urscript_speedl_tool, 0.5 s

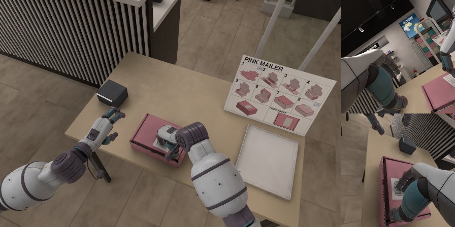R 16 892 423, 5 100 -7, -58 8 81, 62, tips 21 16 153, 29 99 155, 6 99 154. L -195 799 479, 30 71 64, -29 71 -64, 68, tips 21 -14 153, 30 -102 154, 5 -102 154. Base. Camera 993, 2 83 56, 100 -3 0

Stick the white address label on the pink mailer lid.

speedl(in_tool([-0.018, -0.011, -0.058, 0.00, 0.00, 0.00]), a=5) # right
rq_move(121) # right
set_thumb([0.000, 0.000, 0.000]) # right
set_index([0.000, 0.000, 0.000]) # right
set_middle([0.000, 0.000, 0.000]) # right
speedl(in_tool([0.000, 0.000, 0.000, 0.00, 0.00, 0.00]), a=5) # left
rq_move(109) # left
set_thumb([0.000, 0.000, 0.000]) # left
set_index([0.000, 0.000, 0.000]) # left
set_middle([0.000, 0.000, 0.000]) # left
set_base([0.000, 0.000, 0.000])
